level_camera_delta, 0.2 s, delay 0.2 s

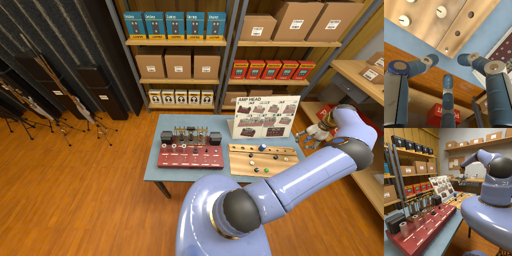R 660 654 397, -2 100 -1, 0 1 100, 34, tips 0 -25 147, 22 13 147, -22 12 147. Base. Head 0 52. Camera 795, 0 79 61, 100 0 0

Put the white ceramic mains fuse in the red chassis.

R514558503500500498499i500500500m500500499 B500500500
